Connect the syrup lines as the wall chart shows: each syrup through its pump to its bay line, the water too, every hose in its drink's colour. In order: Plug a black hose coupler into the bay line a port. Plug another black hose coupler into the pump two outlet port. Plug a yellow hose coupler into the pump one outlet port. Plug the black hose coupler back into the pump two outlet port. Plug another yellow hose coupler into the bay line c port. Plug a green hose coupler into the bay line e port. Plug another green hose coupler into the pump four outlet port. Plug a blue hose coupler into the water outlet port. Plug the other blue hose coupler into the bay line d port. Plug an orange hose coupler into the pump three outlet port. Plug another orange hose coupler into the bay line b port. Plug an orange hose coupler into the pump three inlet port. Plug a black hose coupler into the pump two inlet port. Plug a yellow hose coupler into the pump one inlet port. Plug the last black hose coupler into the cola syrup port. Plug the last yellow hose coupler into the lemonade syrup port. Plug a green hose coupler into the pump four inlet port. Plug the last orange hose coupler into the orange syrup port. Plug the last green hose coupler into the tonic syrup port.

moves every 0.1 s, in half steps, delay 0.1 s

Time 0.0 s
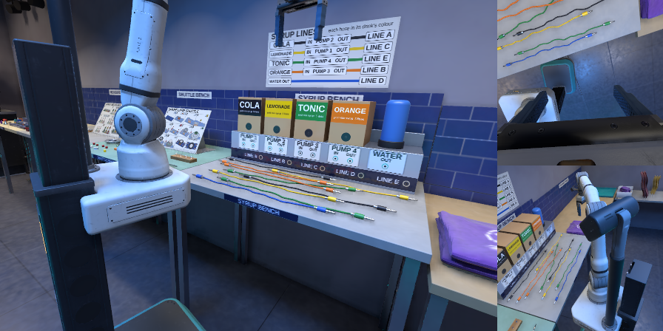C516 R530466423500600501569500427110e438422431

hold
R500502500
R500510500e500510500
R500522500e500522500
R500532500e500534500
R500540500e500540500
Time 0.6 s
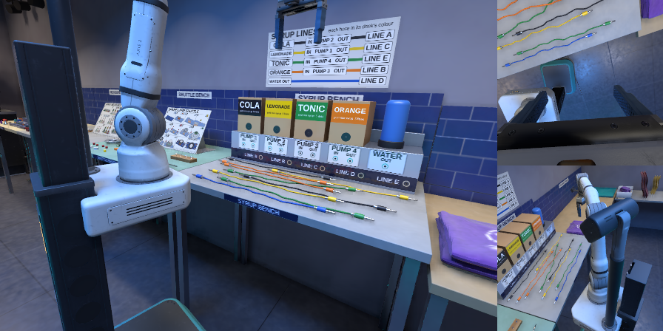C516 R530470423500600501569500427110e438426431

R500548500e498542499
R500550500e497542501
R500548500e498542499
R500544500e500542500
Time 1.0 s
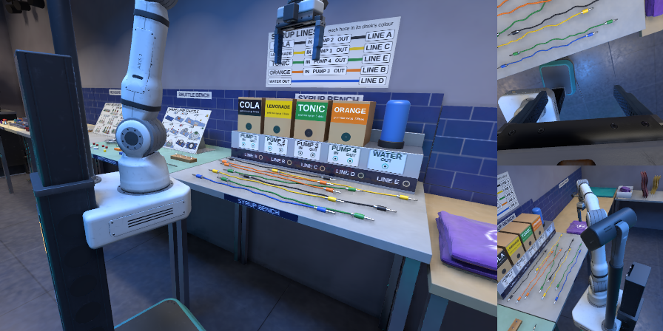C516 R530480423500600501569501427110e438435431

R500542500e500542500
R500538500e500542500
R500540500e500542500
R500542500e500542500
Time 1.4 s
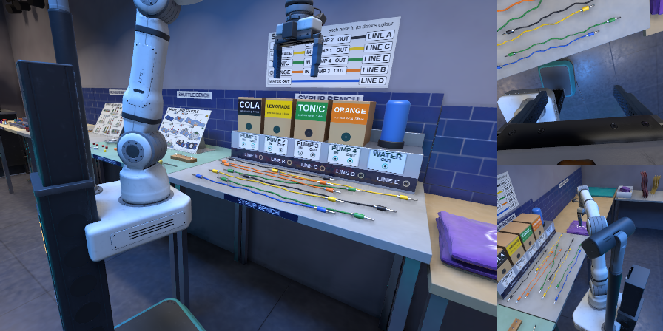C516 R530489423500600501569500427110e438444431

R500540500e500542500
R500540500e500542500
R500540500e500542500
R500540500e500542500
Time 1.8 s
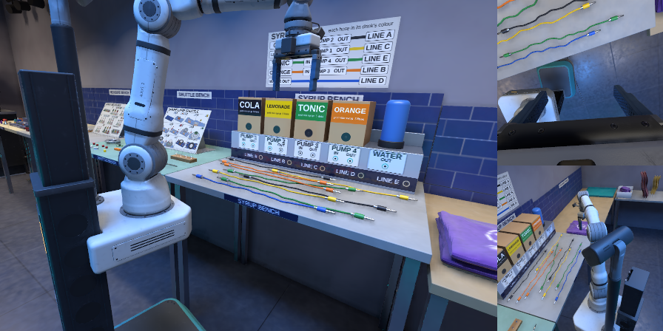C516 R530497423500600501569500427110e438451431

R500540500e500542500
R500542500e500542500
R500542500e500542500
R500542500e500542500
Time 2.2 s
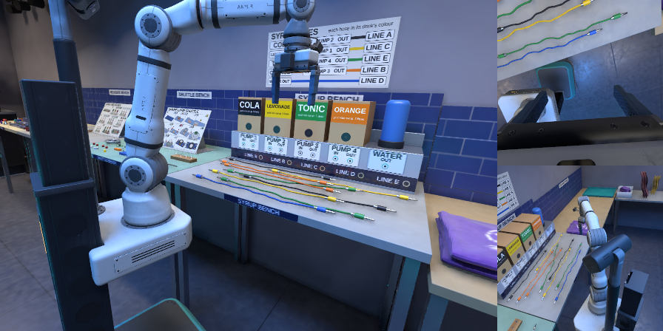C516 R530506423500600501569500427110e438460431

R500542500e500542500
R500542500e500542500
R500540500e500542500
R500532500e500542500
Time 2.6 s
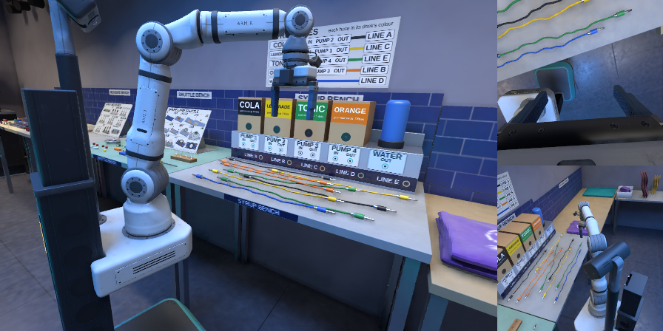C516 R530516423500600501569501427110e438471431

R500522500e502536501
R500512500e502522501
hold
hold
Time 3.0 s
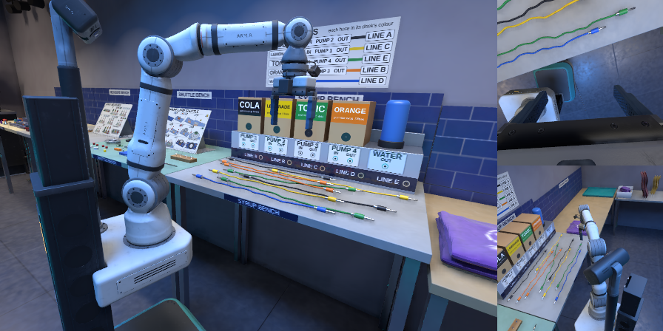C516 R530520423500600501569500427110e438477431

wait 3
B500500496
B500500489
B500500478
B500500466
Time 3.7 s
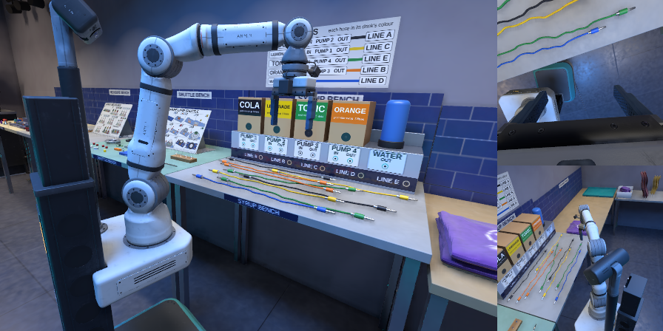C516 R530520423500600501569500427110e438476431

B500500456
R499502497 B500500445
B500500434
B501499424
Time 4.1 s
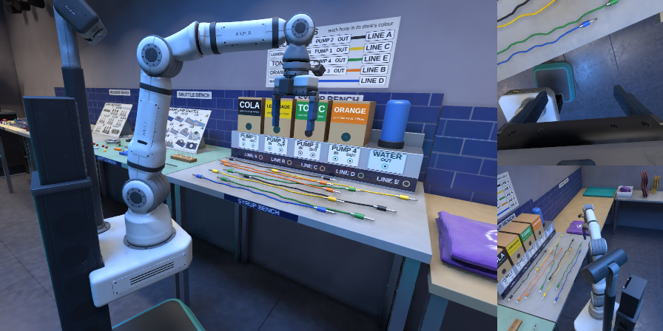C516 R529520411500600501562501421110e439476428

B501499414
R501500498 B500499407
B500498398
B501497391
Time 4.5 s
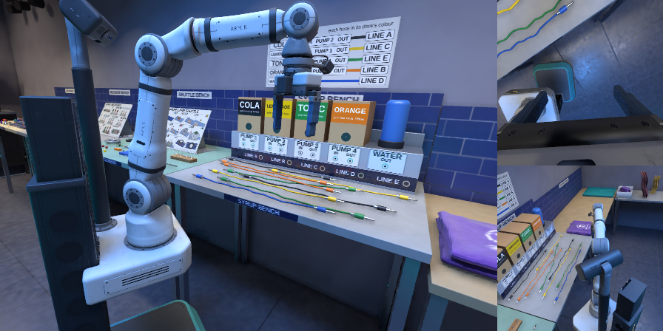C516 R526520394500600501550500413110e439476424

R502502498500502500500 B500498385
B501497381
B502495379
B500497381
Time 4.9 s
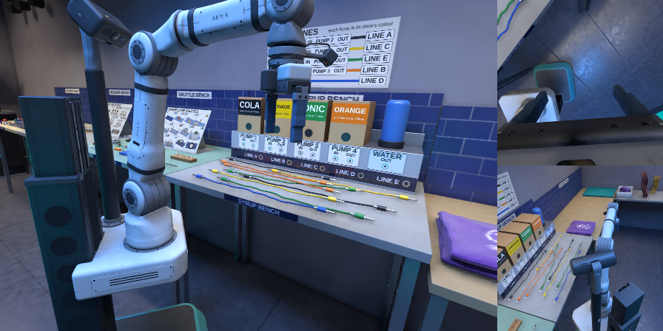C516 R514520364501600500524500403110e439476415

B498499382
B500494386
B498496389
B497497391
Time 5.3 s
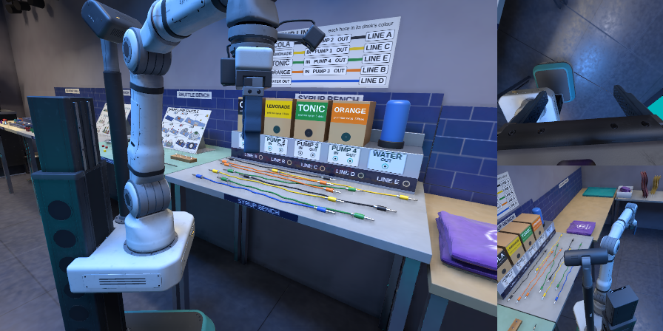C516 R498521339500600501499501400110e436477409

B500491398
B500493407
R501500506 B497497415
R494490510 B500492421
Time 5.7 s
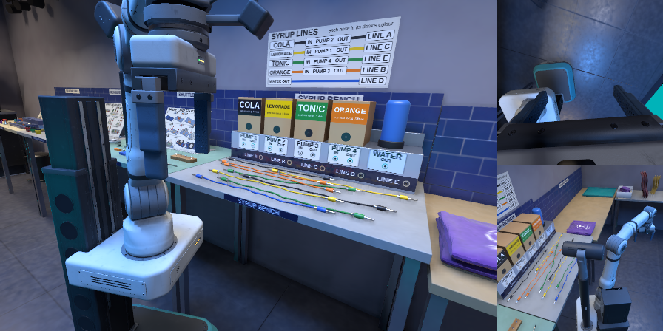C516 R474520323501600500474501403110e432476404

B498494427
B496496433
B498492440
B497493447
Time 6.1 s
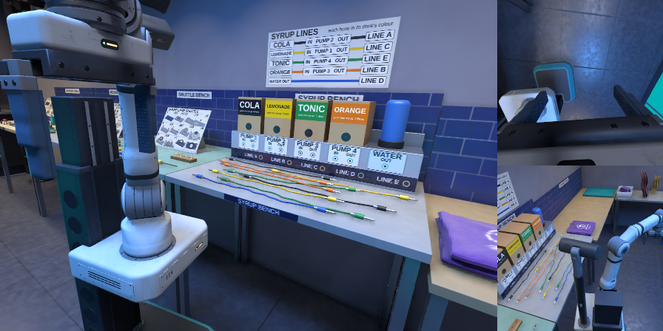C516 R457519313501600500459500409110e429476400

R501500504500498500500 B497493455
B498492464
B498492475
R501500501 B499492484
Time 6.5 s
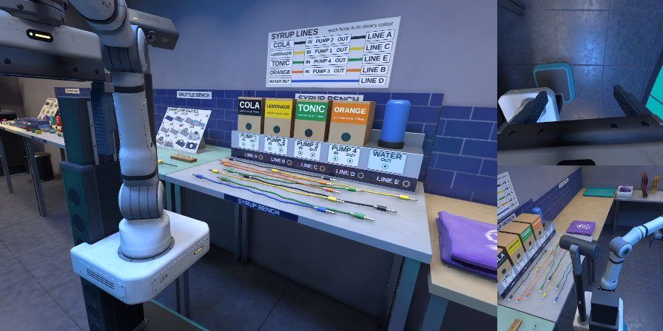C516 R449520310501600500453501412110e428476399

B505492489
R504502498 B513492494
B523493501
B531493508
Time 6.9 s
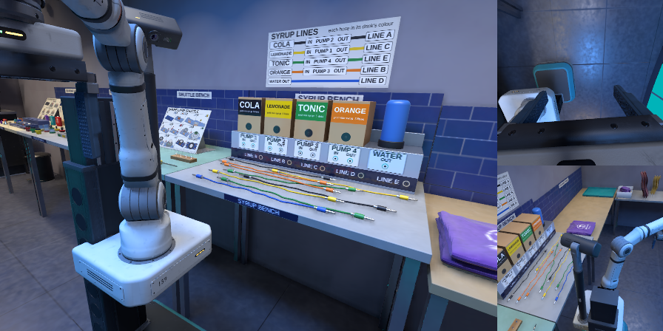C516 R446520307501600500449501414110e429476397

B539494513
B544495516
R501500498 B548496516
B552497516
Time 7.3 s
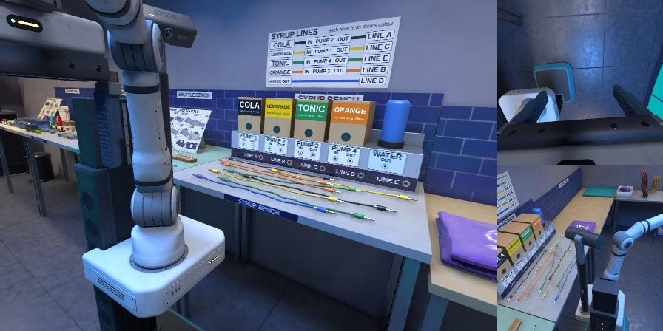C516 R458520298501600500448500415110e442476388

B554498516
B553498516
B551499516
B548499516
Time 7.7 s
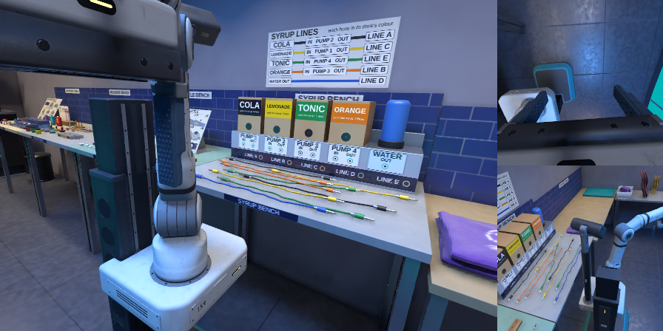C516 R480520284501600500448500415110e466476374

B543500516
B537500516
B530500516
B521501515
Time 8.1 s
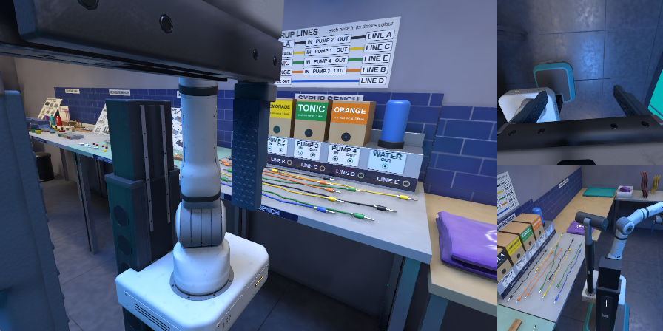C516 R495520275501600500448500415110e480476365

B512501515
B504501513
B501502515
B500502520
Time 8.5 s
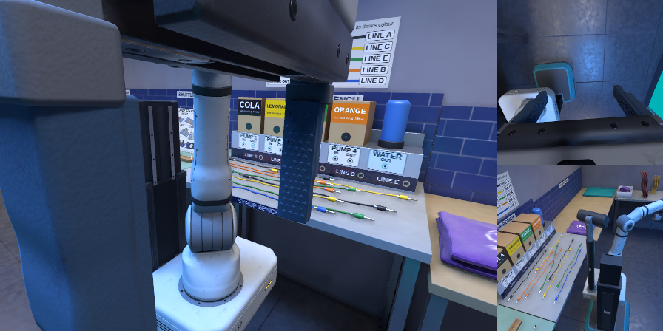C516 R500520273501600500450500414110e483476364

R503500500 B500502529
B499502538
R501500501 B499502547
B500502557
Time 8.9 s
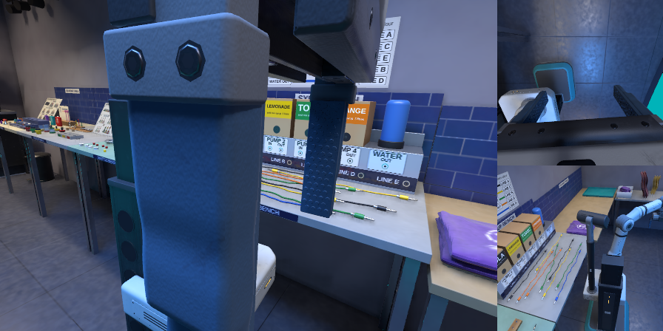C516 R507520276501600500455500411110e484476365

R503500500 B500502567
B500502576
B500503583
B500503592
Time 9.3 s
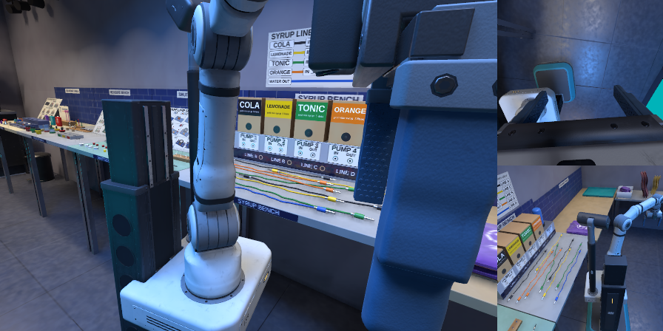C516 R522520282501600500467501406110e487476368

B500503600
R500500500500498500500 B500503608
B501504612
B500503616
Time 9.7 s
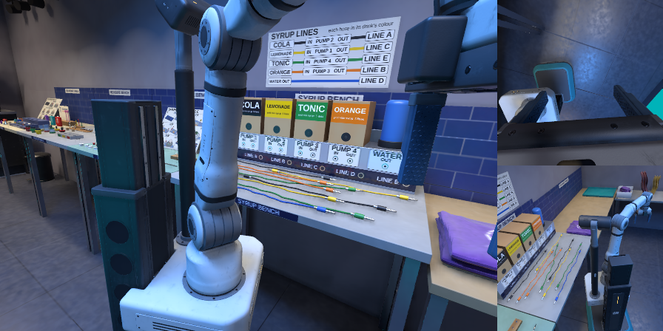C516 R543520296501600500488501401110e492476372

B499503619
R500500500 B500506619
B499504621
B500506621
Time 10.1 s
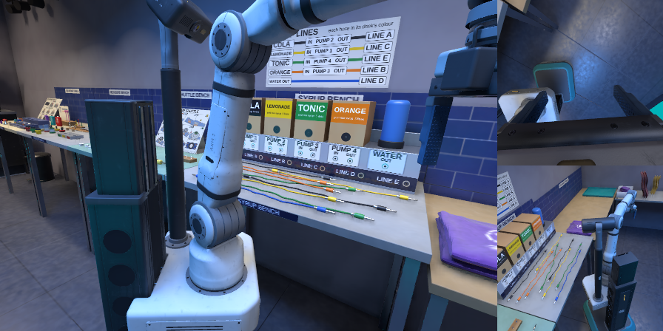C516 R564520317500600500513500401110e495476378

B502508615
B499504612
B500506609
B502509602
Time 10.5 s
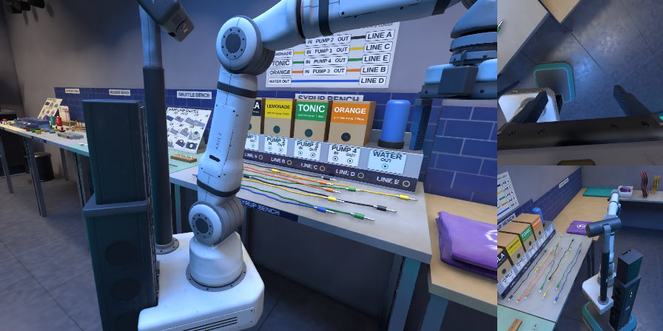C516 R579520343500600501538501408110e497476387

B499504595
B500508590
B500509583
R500500500 B496506578
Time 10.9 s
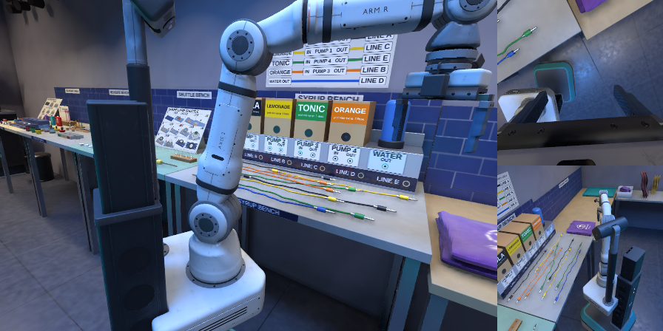C516 R588520372500600500557500418110e498476393

B498510569
R500500511 B497510563
B496510557
R500500491 B498512547
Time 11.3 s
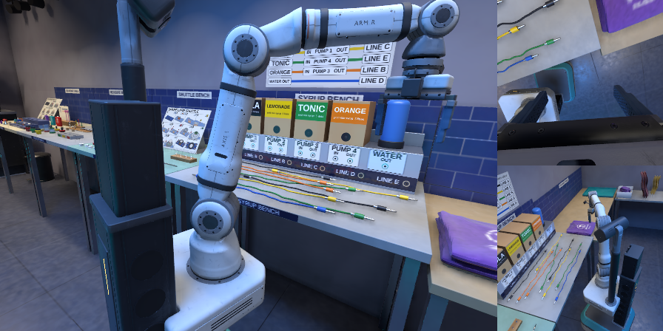C516 R589520388500600501569500428110e498476397

B497511538
R502500496500502500500 B496511528
B497512519
R499500502
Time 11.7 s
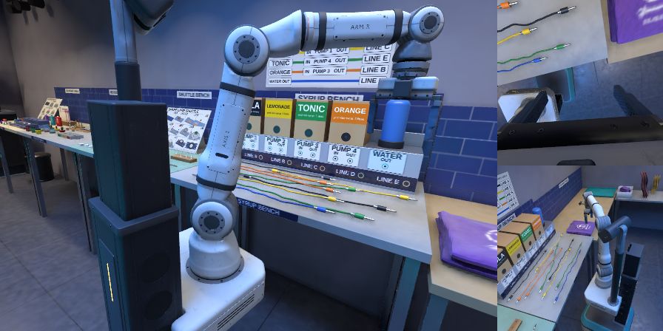C516 R589520397500600501574500432110e497476399

hold
hold
hold
hold
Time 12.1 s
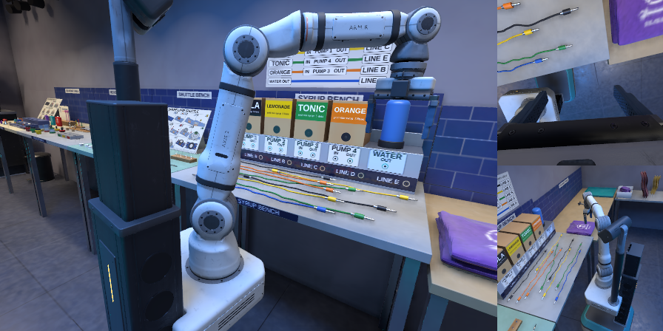C516 R589520398500600501574500433110e497476399

hold
hold
R499482502500500500460 B500500500
R495470509500498500460
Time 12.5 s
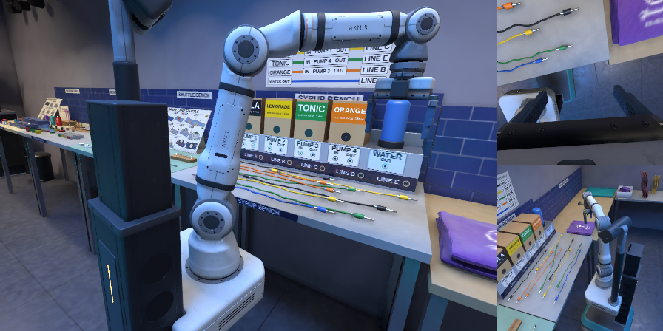C516 R589520398500600501574500433110e497476399

R481480536502490497460
R465500560503484495460
R454516582502480492460
R451526592502476492460
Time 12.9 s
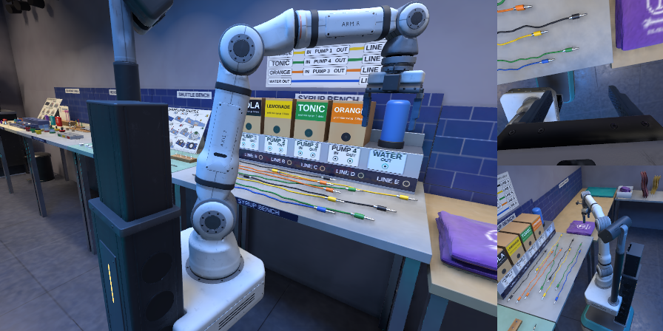C516 R584517407503600502580499439084e489475400

R447528594504474493460
R447530594506476494460
R450532593507476492460
R449530595507474492500
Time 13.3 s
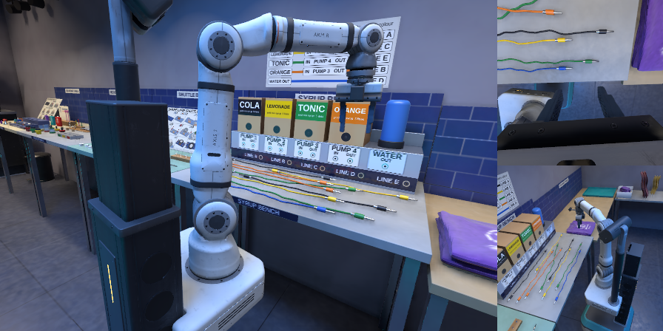C516 R573524427507600505589496455048e478475399

R447528594506474494500
R449530595506476494500
R448530597507476495500
R448530597507474495500
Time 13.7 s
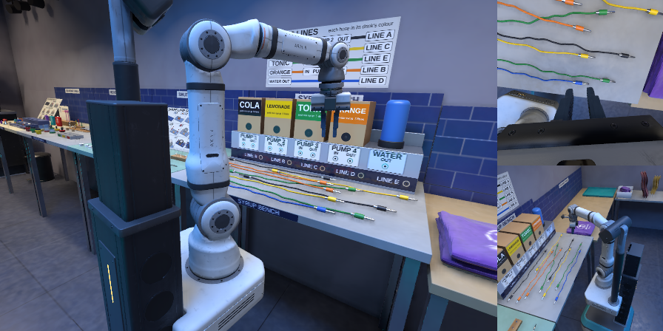C516 R561530447511599510595492471021e473475395

R448530597507474495500
R446530596509474496500
R446530596509474496500
R448532597509474496500
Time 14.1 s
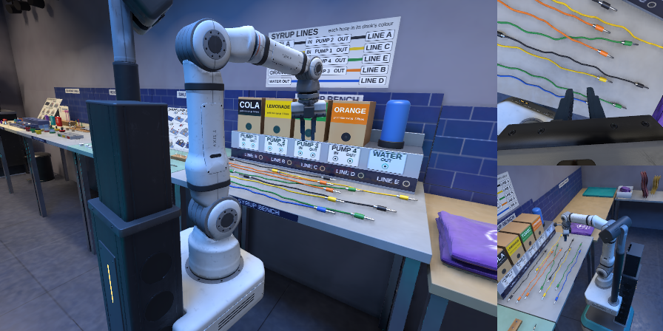C516 R550537468512598517599490490021e474475394

R447530599509474496500
R445530598509476496500
R445530598509476496500
R447530599508474498500
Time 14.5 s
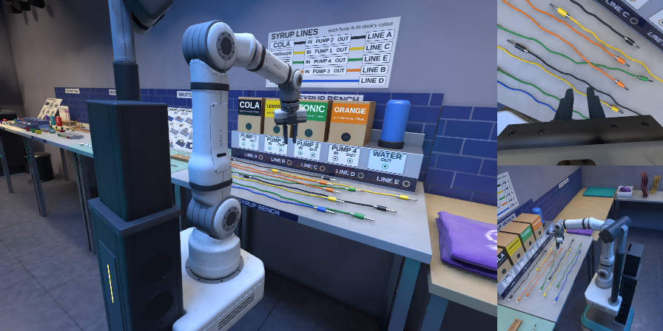C516 R538543488512596525599486507021e479475398

R448530597510474499500
R445530598510474499500
R445530598510474499500
R445530598510474499500
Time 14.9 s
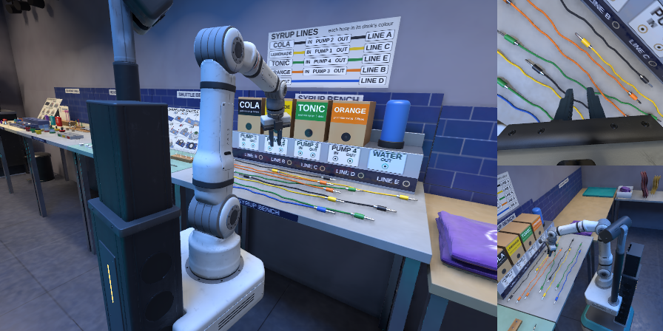C516 R527549506508595531596484522021e482475405

R445530598510474499500
R445530598510472499500
R445530598510472499500
R445530598509474501500
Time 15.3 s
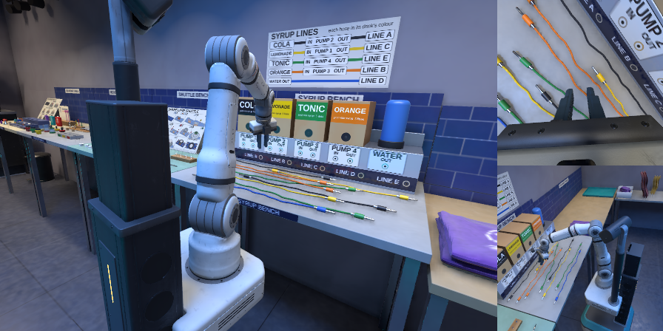C516 R514556529502592539589481542021e486478422

R443530597511474502500
R444530599511474502500
R445530598511474502500
R443530597509474501500
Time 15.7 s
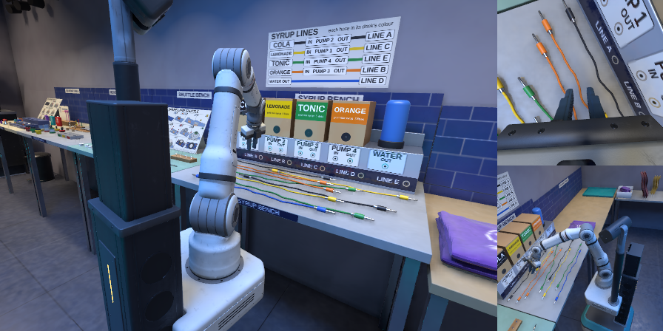C516 R502563549493589544580478556021e487483438

R443530597509474501500
R443530597511474502500
R443530597510472503500
R445528593510474503500
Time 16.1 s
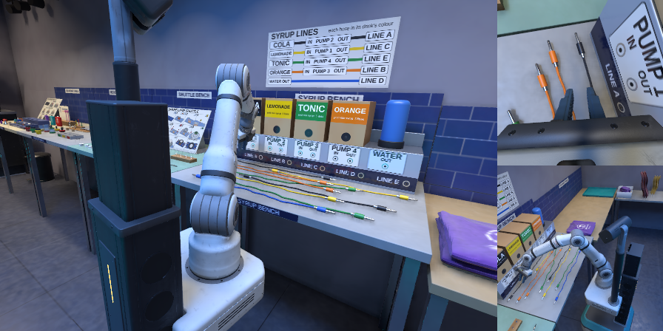C516 R491568566485587547569475568021e487489451

R449528586510476503500
R456526574507480504500
R472528551505486503500
R487528527503492502500
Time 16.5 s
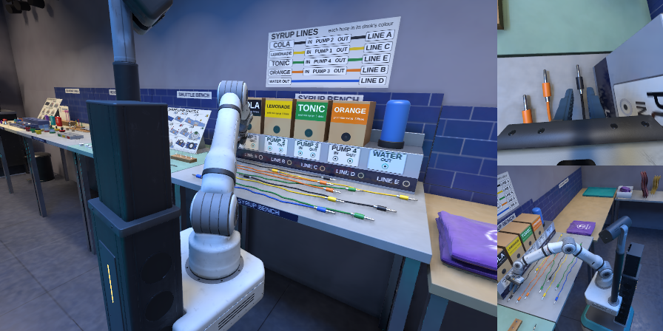C516 R479575586474584548556473578021e486503468

R498516508
hold
hold
hold
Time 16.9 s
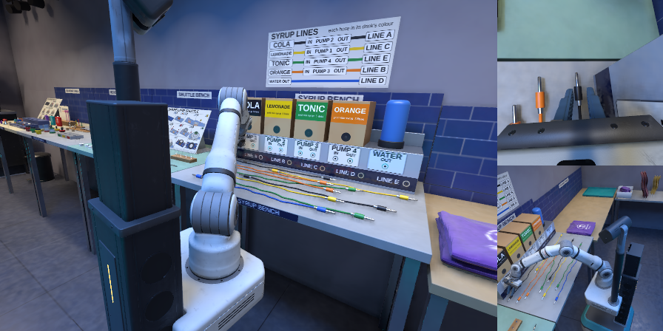C516 R478578587472583548555472579021e486504470

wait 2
R497508501500502500500
R495518501500504500500
R494530503
R497534505497502501500
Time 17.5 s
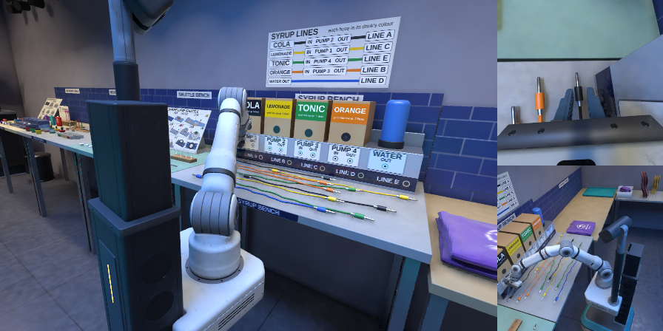C516 R477581588473583549556472578021e486505470

R501530505
R502520504
R502508501
R500504500
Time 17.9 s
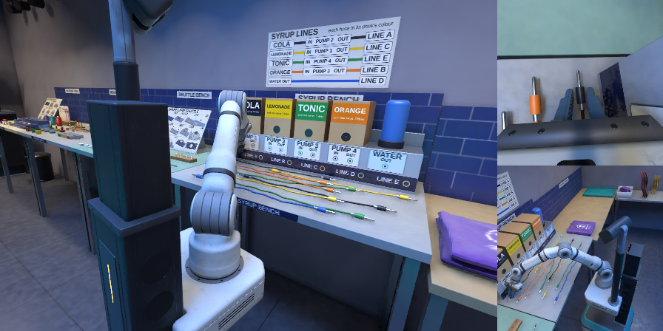C516 R477586589473584548557473578021e486507473

hold
R500500500500500500478
hold
hold
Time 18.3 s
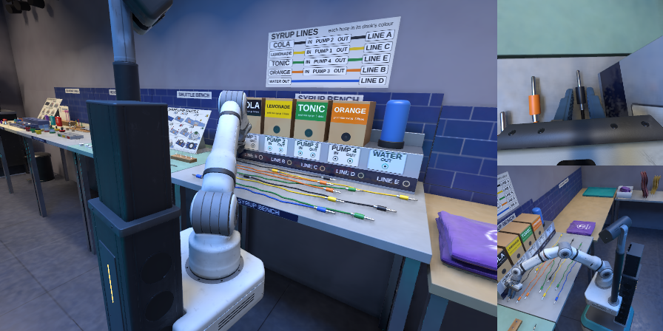C516 R477586589473584548557473578020e486507473

hold
hold
hold
R501484498500502500500
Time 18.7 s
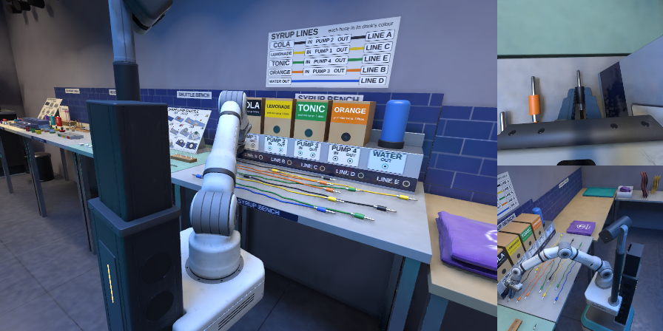C516 R477586589473584548557473578014e486507473

R502466497500504500500
R505456487499514502500
R511462477498524503500
R518476469495532504500
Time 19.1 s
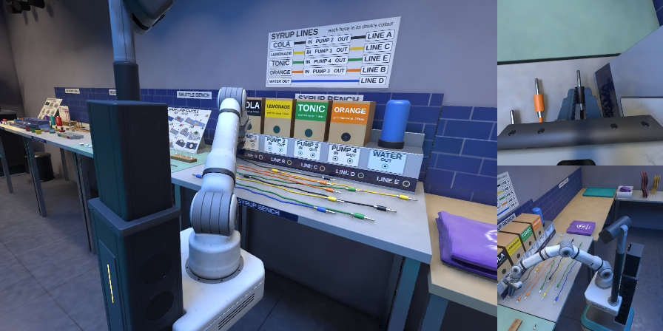C516 R479579586477584550565475572014e485503468

R523488469495536504500
R523496472495538504500
R523496472495538504500
R525496473497538505500
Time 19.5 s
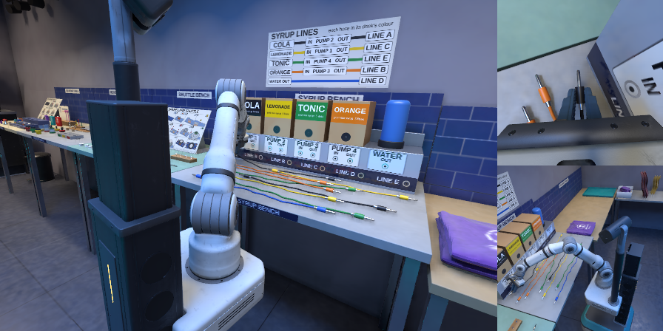C516 R484577580488585552583480553014e484497462

R527496474497538505500
R529498475497536505500
R528498477497536505500
R529498478499538506500
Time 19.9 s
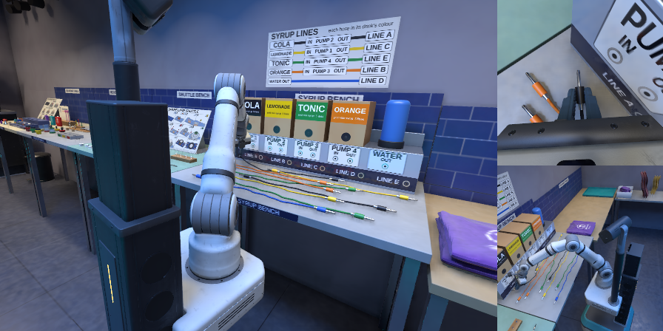C516 R489577575497585552593484532014e484494458

R529496478499538506500
R529498475499538506500
R528498477499538506500
R529496478499538506500
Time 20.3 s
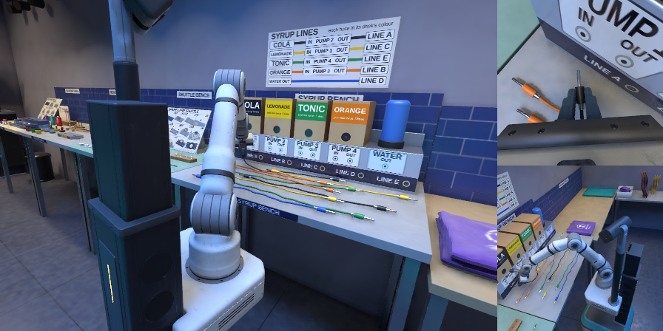C516 R495576570508586551599488505014e484492455

R531498479500538507500
R531498479500538507500
R532496482501538505500
R532496484501538505500
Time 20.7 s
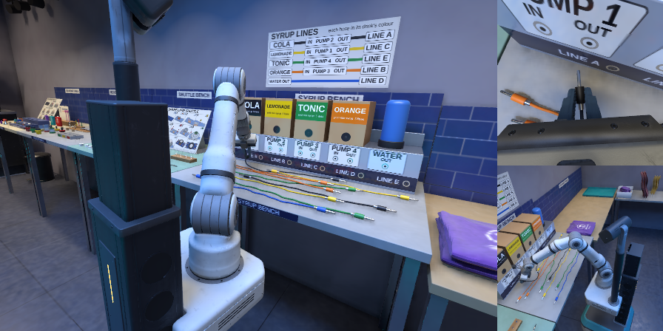C516 R502576566518587547596494473014e484490452

R534498485501538505500
R533500487501534505500
R529502489502530504500
R520510493503520502500
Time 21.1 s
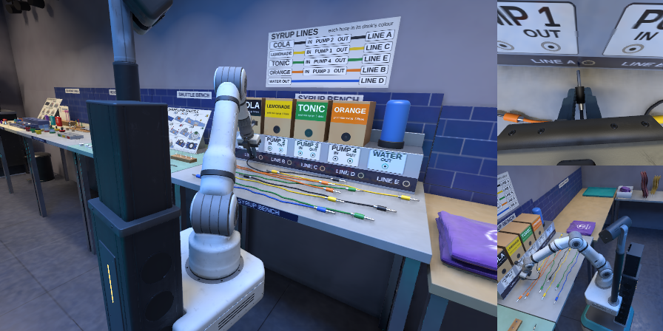C516 R509576563526587542587498450014e485490452

R511518497502512501500
R505514499
hold
hold
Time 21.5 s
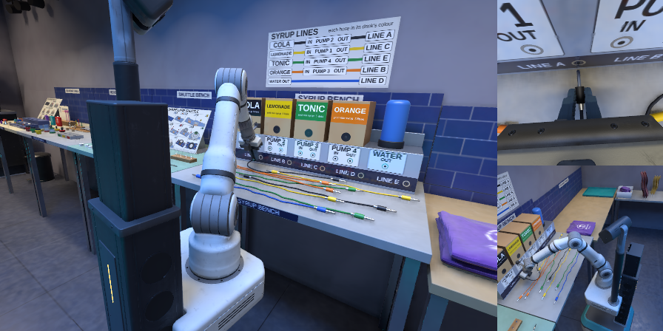C516 R511578563528587541584499445014e485491453

hold
hold
hold
R507498509499502502500
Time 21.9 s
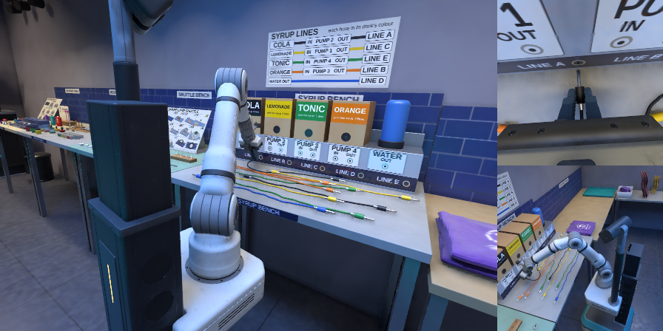C516 R511578563528587541584499445014e485491453

R515500518
R517502522
R517500522
R518498525
